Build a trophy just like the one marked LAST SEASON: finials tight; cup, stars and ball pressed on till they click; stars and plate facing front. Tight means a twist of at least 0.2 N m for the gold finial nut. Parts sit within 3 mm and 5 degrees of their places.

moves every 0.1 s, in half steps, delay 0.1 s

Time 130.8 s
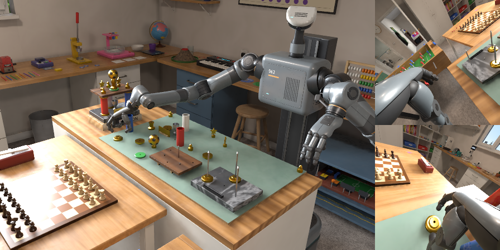C524 R417689646499597474402504517036t517510613i527582614m506543575r487540567e522647697 L610640512501600501573499568096t517513622i529394623m506393625r482393621e694646555

R498502501500502500500
R500500500
hold
hold
hold
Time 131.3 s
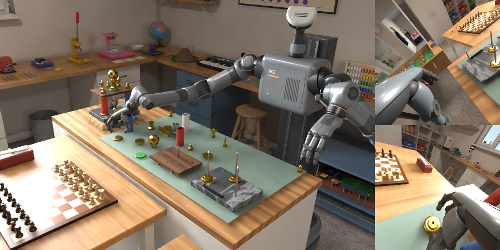C524 R416689646499597474402504518036t517510613i527582614m506543575r487540567e522646696 L610640512501600501573499568096t517513622i529394623m506393625r482393621e694646555

R499506498
R497514499
R494524499
R492532498
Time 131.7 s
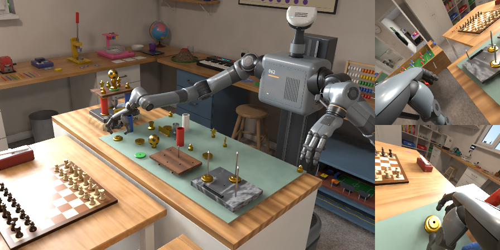C524 R416692646499597474402504518036t517510613i527582614m506543575r487540567e522647696 L610640512501600501573499568096t517513622i529394623m506393625r482393621e694646555

R494530499498500501500
R497522499
R500514500
R500506500t500503496i500498496
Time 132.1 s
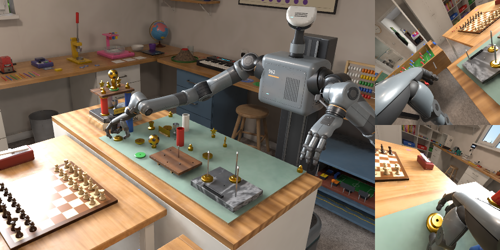C524 R415697646499596473402503518036t517510613i527582614m506543575r487540567e522647693 L610640512501600501573499568096t517513622i529394623m506393625r482393621e694646555

R500504500t500506495i500495494
R500504500i500495496
R500506500t500505498i500495498
Rt500505500i499495500
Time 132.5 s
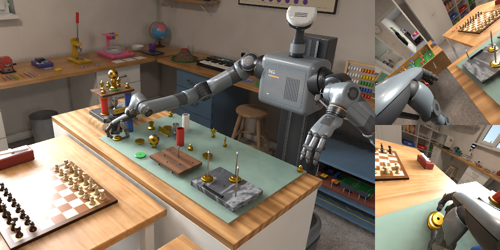C524 R415699646498596473402503518028t517516608i527577609m506543575r487540567e522648693 L610640512501600501573499568096t517513622i529394623m506393625r482393621e694646555

R501502502t500501500i500499500
Rt500503499i500498499m500500499r500500499
Rt501504499i500497498m500500497r500500497
Ri500495499
Rm500500497r500500497
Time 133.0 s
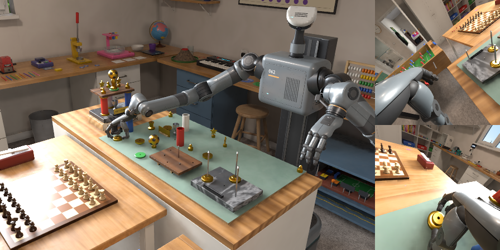C524 R415699646498596473402503518026t517517607i527575608m506544573r487541565e522648693 L610640512501600501573499568096t517513622i529394623m506393625r482393621e694646555

R500500500t500504500m500500497r500500497
R500496500i500496499m500500497
R502488499
R504480495500498500500
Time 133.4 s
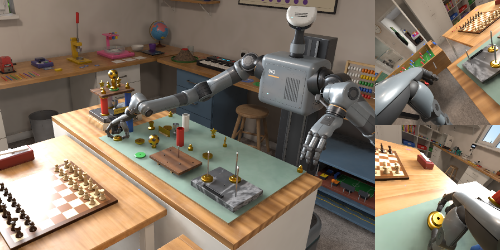C524 R415698646499596473402503518025t517518608i527575609m506544569r487540562e522648693 L610640512501600501573499568096t517513622i529394623m506393625r482393621e694646555

R514470486501494502500t501505499i500495499m500501498r500501498
R528464474500490500500
R543462457500486500500t501506498i500494498m500500497r500501498
R558464442500480500500e510508522
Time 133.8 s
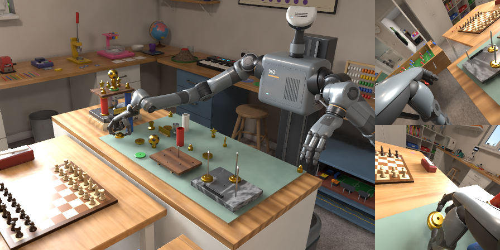C524 R419691642499596473401503513025t517518608i527575609m506544567r487541560e523648696 L610640512501600501573499568096t517513622i529394623m506393625r482393621e694646555

R568466433500476500500t500507499i499493498m500500497r500501498e509508521
R573466430499474498500
R575466429499474498500
R574466427499474498500
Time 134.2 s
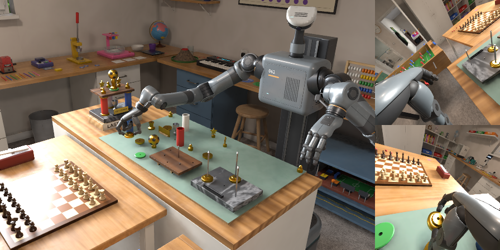C524 R434684627503596473400502495025t516518608i527575609m506544564r487542558e525651700 L610640512501600501573499568096t517513622i529394623m506393625r482393621e694646555

R574470427501474497500
R576472426502474499500
R576472426500474500500
R576472426499472498500
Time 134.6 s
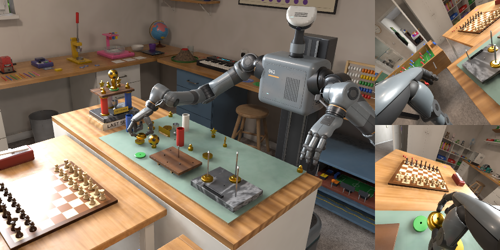C524 R451677611508596475403502476025t516518608i527575609m506544564r486543558e526652698 L610640512501600501573499568096t517513622i529394623m506393625r482393621e694646555

R576474426499472498500e496498479
R574474427500474500500e493496476
R575474429500474500500
R577474428499474498500
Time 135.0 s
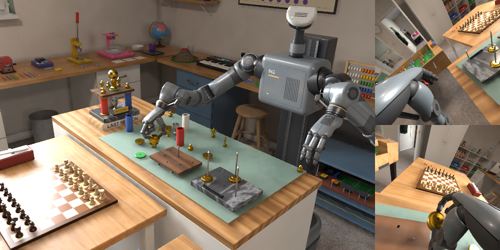C524 R468671595513596477410502456025t516518608i527575609m506544564r486543558e526653693 L610640512501600501573499568096t517513622i529394623m506393625r482393621e694646555

R576474426499474498500
R576474426499474498500
R576474426500474500500t502507498m500501499r500500499
R574474427500474500500
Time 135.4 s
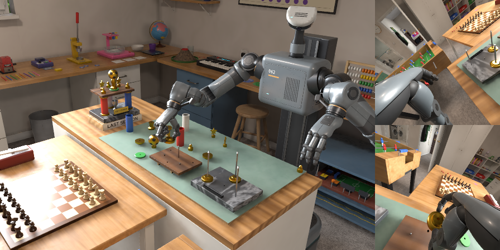C524 R485665578518596480420502439025t516518608i527575609m506544564r486543558e525652684 L610640512501600501573499568096t517513622i529394623m506393625r482393621e694646555

R575474429499474498500
R575474429499474498500
R576472426500474500500
R576474426500474500500
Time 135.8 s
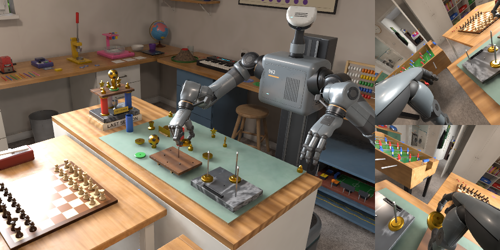C524 R504658560522596485436502423026t517518608i527575609m506545563r486542557e525648668 L610640512501600501573499568096t517513622i529394623m506393625r482393621e694646555

R577476428500474500500
R577480428500474500500e509472441
R576486426497476499500
R576492426497474499500
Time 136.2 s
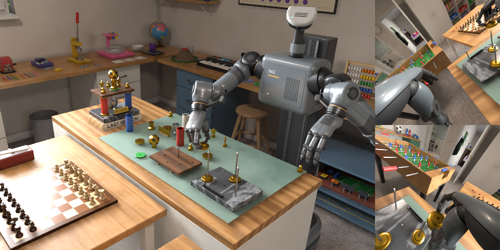C524 R519654546524596489451503413026t517518608i527575609m506545563r486542557e527644658 L610640512501600501573499568096t517513622i529394623m506393625r482393621e694646555

R578496426499474498500
R577498425500474500500
R575500429498474501500
R571502434497476499500e522454450
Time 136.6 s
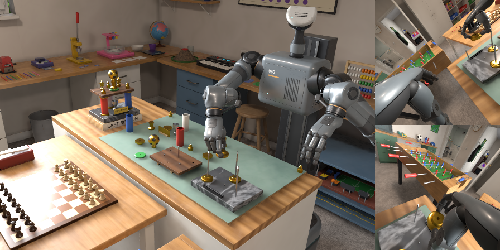C524 R539654527526596495472503404026t517518608i527575609m506545563r486542557e535636640 L610640512501600501573499568096t517513622i529394623m506393625r482393621e694646555

R554506447497482499500e511450462
R533506463498490501500e508462476
R520506480499494498500e507482486
R507502493
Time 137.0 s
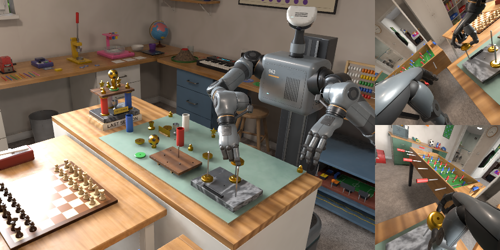C524 R548655519526596498482503402026t517518608i527575609m506545563r486542557e537627633 L610640512501600501573499568096t517513622i529394623m506393625r482393621e694646555

R502500499
R500498500498500501500
hold
hold
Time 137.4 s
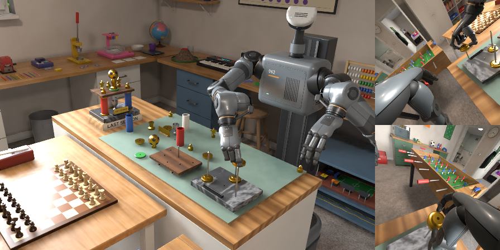C524 R548655518526596497483502402026t517518608i527575609m506545563r486542557e538627633 L610640512501600501573499568096t517513622i529394623m506393625r482393621e694646555

hold
R498506501
R498512501
R498514501503500501500
R498516501
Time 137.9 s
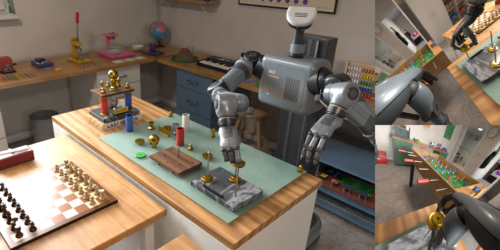C524 R548657519526596497482502402026t517518608i527575609m506545563r486542557e538628633 L610640512501600501573499568096t517513622i529394623m506393625r482393621e694646555

R500516500
R500514500
R500508500
R500504500
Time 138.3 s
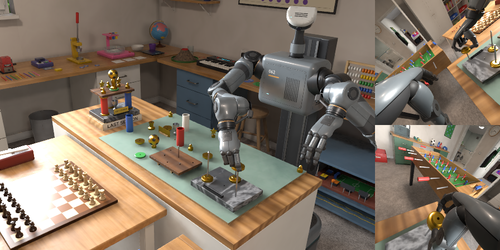C524 R548660519526597498483503402026t517518608i527575609m506545563r486542557e538629633 L610640512501600501573499568096t517513622i529394623m506393625r482393621e694646555

hold
hold
hold
R500512500
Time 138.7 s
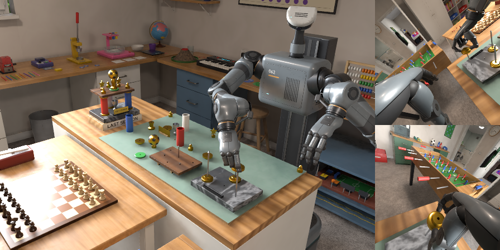C524 R548661518526597498483503402026t517518608i527575609m506545563r486542557e538629633 L610640512501600501573499568096t517513622i529394623m506393625r482393621e694646555

R500526500
R500546500
R498564501
R498574501
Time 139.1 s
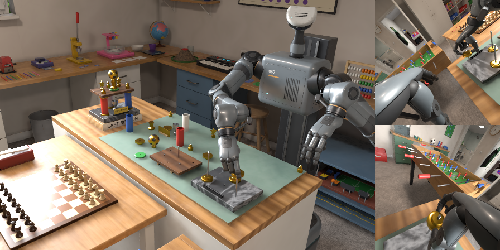C524 R548670518526597499483503402026t517518608i527575609m506545563r486542557e540633634 L610640512501600501573499568096t517513622i529394623m506393625r482393621e694646555

R500574500
R500572500
R500566500
R500550500
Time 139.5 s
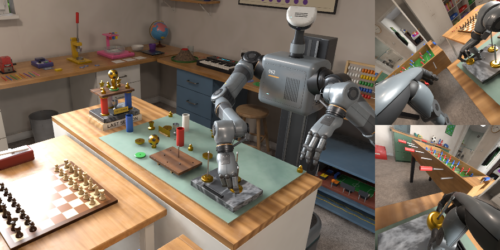C524 R548684518526596499483503402026t517518608i527575609m506545563r486542557e543637634 L610640512501600501573499568096t517513622i529394623m506393625r482393621e694646555

R500532500
R500516500
R500506500
R500502500
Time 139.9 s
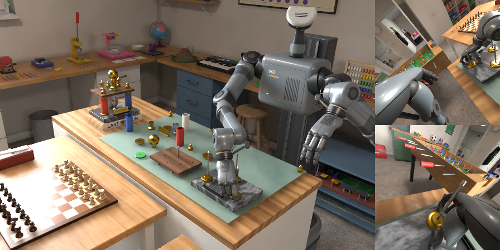C524 R548690518526597498483503402026t517518608i527575609m506545563r486542557e545640633 L610640512501600501573499568096t517513622i529394623m506393625r482393621e694646555

Rt501505499i500495499
R500500500t500502500i500498500
R500496500t500499500i500501500
R500494500t500498500i500502500
R500490500t500497500i500503500
R498490501t500494504i500506504m500499504r500499503
R498494501t500494505i500507506m500500506r500499505
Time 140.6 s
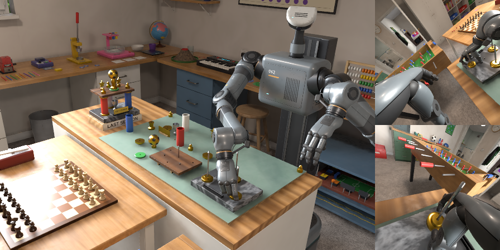C524 R548689518526597498483503402029t517515608i527577610m506545563r486542557e545639634 L610640512501600501573499568096t517513622i529394623m506393625r482393621e694646555

Rm500500506r500499505
Rt500497503m500500506r500499506
Rt500499502i500500501m500499505r500499505
Rm500499504
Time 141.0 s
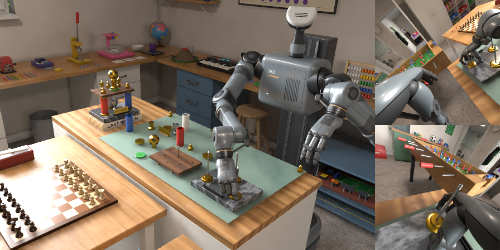C524 R548689518526597498483503402038t517510613i527584615m506545570r487541563e544639634 L610640512501600501573499568096t517513622i529394623m506393625r482393621e694646555

R501498502
R501490502r500500501
R500480500m500500501
R499458498e487482502
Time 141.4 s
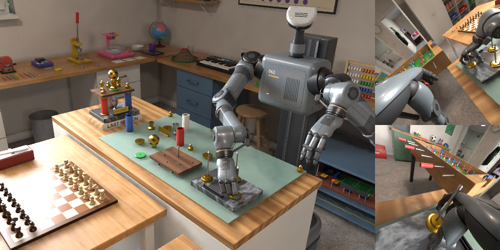C524 R548688519526597498483503402037t517510614i527583616m506544574r487540566e544639634 L610640512501600501573499568096t517513622i529394623m506393625r482393621e694646555

R500440500e481476501
R501424502
R500414500
R500412500
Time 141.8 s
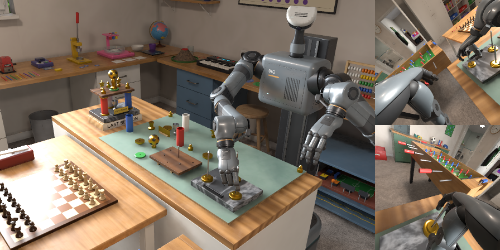C524 R548676518526597498482503402037t517510614i527583616m506544575r487540567e541635634 L610640512501600501573499568096t517513622i529394623m506393625r482393621e694646555

R500416500
R500432500
R501450502
R500470500
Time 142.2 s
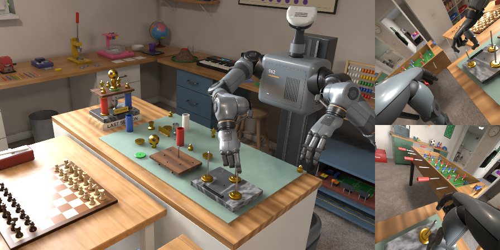C524 R548658518526597498482503402037t517510614i527583616m506544575r487540567e538628633 L610640512501600501573499568096t517513622i529394623m506393625r482393621e694646555

R500488500
R500496500
hold
R500500500
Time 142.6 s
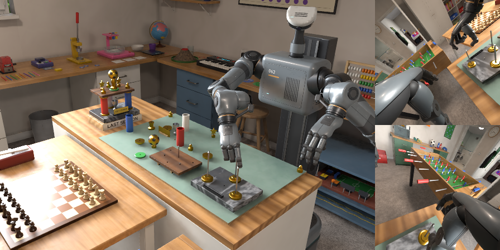C524 R548654518526597498483503402037t517510614i527583616m506544575r487540567e538627632 L610640512501600501573499568096t517513622i529394623m506393625r482393621e694646555

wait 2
Rt500498502i500503503m500500504
Rt500492506i501510507m500505522
Rt500484508i501518508m500529543
Rt500481505i502518504m500552542
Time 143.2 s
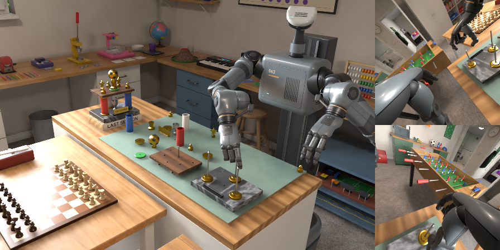C524 R548654518526597498483503402048t517504619i528592622m506545591r487540567e538627632 L610640512501600501573499568096t517513622i529394623m506393625r482393621e694646555

Ri501510500m500551524
Rm500536506
Rm500517500
Rt500499500
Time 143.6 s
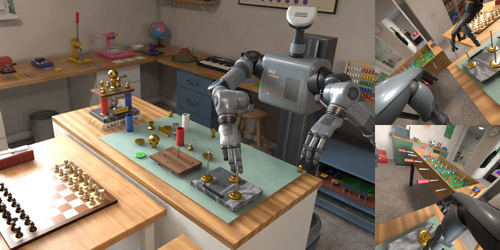C524 R548654518526597498483503402096t517488622i529606624m506600625r487540567e538627632 L610640512501600501573499568096t517513622i529394623m506393625r482393621e694646555

R499500503t500502501i500497501m500497500
R495498511t500507502i499492501m500490500
R491498523498498501500t500512502i499489501m500489500
R482496545499496503500t500511501i499488500m500489500
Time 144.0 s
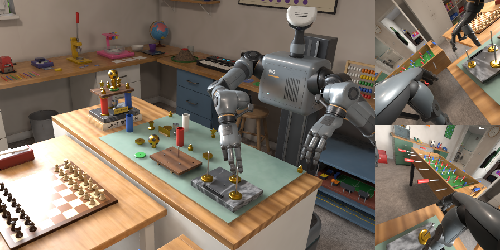C524 R548654519526597498483503402095t517490623i529602625m506601625r487540567e537627633 L610640512501600501573499568096t517513622i529394623m506393625r482393621e694646555

R472494567501494504500t500511500i499489500m500488500
R464492584501494504500t500509500i499489500m500488500e448522570
R460492596501492504500t500510500i499490500m500490500
R459492601501490504500t500509500i500496500m500495500
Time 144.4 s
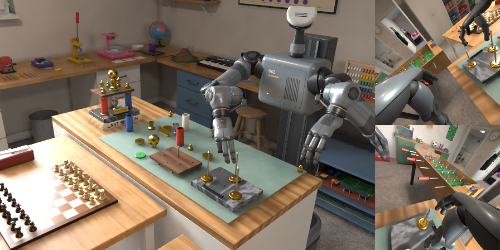C524 R542653533523597498486501401065t517505624i527586625m506586625r487540567e529632645 L610640512501600501573499568096t517513622i529394623m506393625r482393621e694646555

R459492601501490504500t500502500i500497500m500497500
R459494601501490504500t500502500
R458496603502490503500t500499500i500499500
R459502601502492503500t500504499i500498499m500497499r500500499
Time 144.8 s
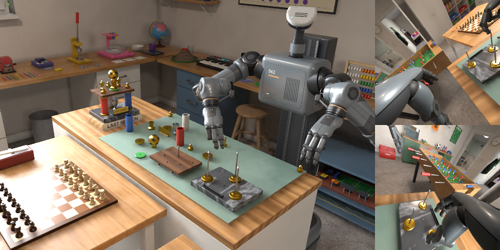C524 R531651558519598499493500400053t517511624i527580625m506580625r487540567e519638669 L610640512501600501573499568096t517513622i529394623m506393625r482393621e694646555

R459508601501492504500t500502500i500499500m500500499r500499500
R459514601501490504500t500503500i500498500m500499500r500500499
R459516601501490504500t499500500i500501500m500501500r500500501
R458518600501490504500t500499500
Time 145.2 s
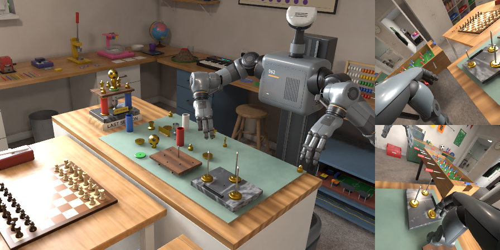C524 R523653577516599499498499400049t517514624i526579625m506579624r487540566e517640686 L610640512501600501573499568096t517513622i529394623m506393625r482393621e694646555

R458520600501490504500t500499500m500501500
R459518601501492504500
R461518600501492504500
R458518600501490504500
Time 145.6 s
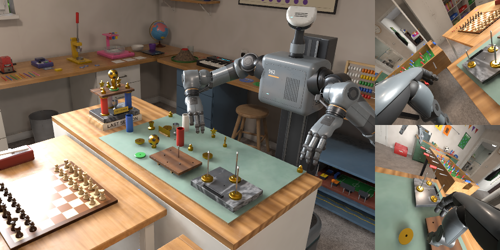C524 R514657599512599499505498400050t517513624i527580624m506580624r487540567e520639707 L610640512501600501573499568096t517513622i529394623m506393625r482393621e694646555

R458518600501490504500
R458518600499492506500
R458520600499492506500
R459520601501492504500
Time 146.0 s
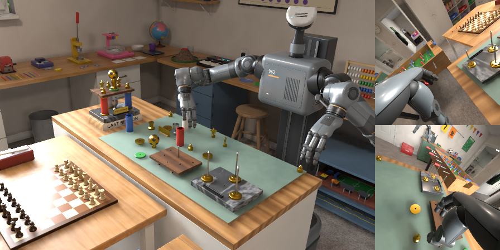C524 R505661621508600498511497401050t517513624i527580624m506580624r487540567e528637726 L610640512501600501573499568096t517513622i529394623m506393625r482393621e694646555

R459518601499492503500
R457520601498490504500
R458522600499490506500
R459526594501492504500
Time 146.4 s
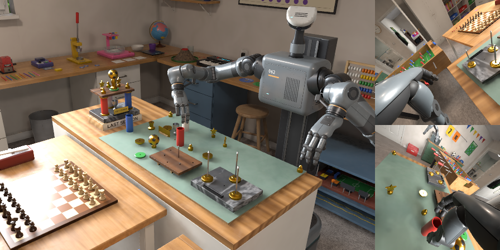C524 R495666646504600497518496402050t517513624i527580624m506580624r487540567e540637740 L610640512501600501573499568096t517513622i529394623m506393625r482393621e694646555

R464530586499494503500
R470528568499494503500
R479526548
R489516527501498502500
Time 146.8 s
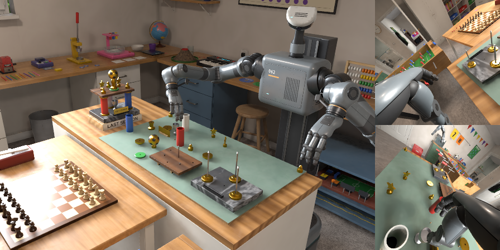C524 R488672662502600496522495403050t517513624i527580624m506580624r487540567e545638743 L610640512501600501573499568096t517513622i529394623m506393625r482393621e694646555

R495508511
hold
hold
R500500500
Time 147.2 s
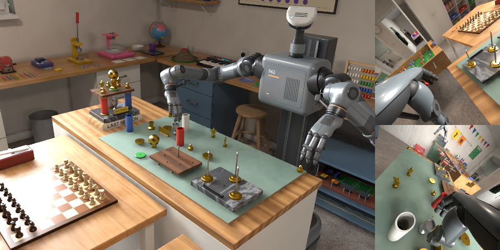C524 R487674666501600496523496403050t517513624i527580624m506580624r487540567e546639744 L610640512501600501573499568096t517513622i529394623m506393625r482393621e694646555

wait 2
R502508499t500501500m500499500
R501516497t501509499i500496500m500496500r500500499
R501528494t500502500i500498500m500498500
R502536492t500506499i500497500m500497500
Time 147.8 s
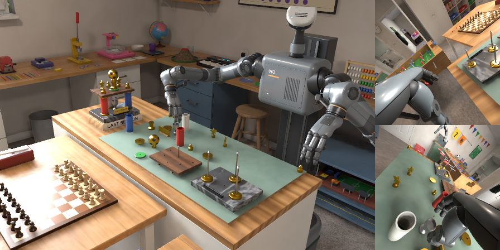C524 R487676665501600496523496403047t517516624i526579624m506579624r487540567e546639744 L610640512501600501573499568096t517513622i529394623m506393625r482393621e694646555

R501534494t501516497i499491499m500492498r500500498
R502526499501500502500t500502500i500496500m500496500r500500501
R500516500t500501501i500496501m500496501r500500501
R500508500t499495501i500502500m500497501
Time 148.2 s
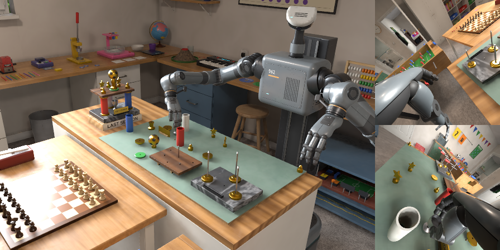C524 R487684664500600497524497403032t517525623i526573624m506572624r487540566e547642743 L610640512501600501573499568096t517513622i529394623m506393625r482393621e694646555

Ri500502500m500496500
Rt500498500m500495500
Rm500495500
Rm500495500
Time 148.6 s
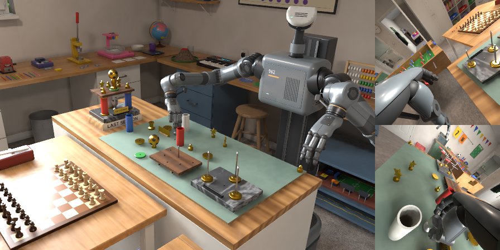C524 R487684664500600497523497403033t517521623i526574625m506568624r487540567e547642743 L610640512501600501573499568096t517513622i529394623m506393625r482393621e694646555

Rt500501500m500499500
Rt501511498i500495499m500496498r500500498
Rt501516497i499492499m500495498r500500497
R500496500m500494497r500500497
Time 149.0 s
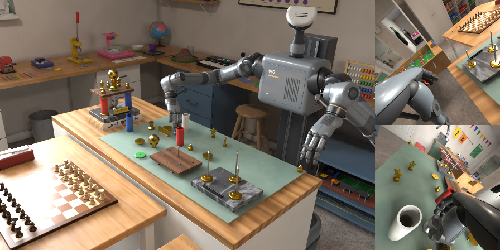C524 R487684664500600497523497403031t517522623i526573624m506565625r487540566e547642743 L610640512501600501573499568096t517513622i529394623m506393625r482393621e694646555

R500488500t500513497i500495499m500490496r500500497
R503474493t500515496i500494499m500488496r500500497
R506462487t501519495i499492499m500487496r500500497
R512446471502498499500t501520494i499492498m500487495r500500497
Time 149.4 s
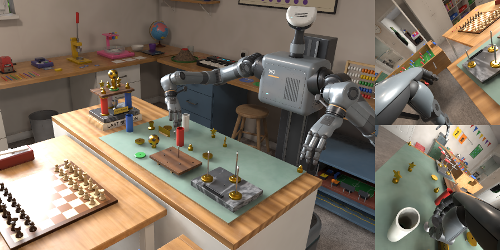C524 R487681664500600497523497403026t517525623i526569624m506566624r487540562e547641743 L610640512501600501573499568096t517513622i529394623m506393625r482393621e694646555

R520434453500496500500r500500497e473476492
R525430440500496500500
R528430431500496500500
R532440421499496498500r500501499
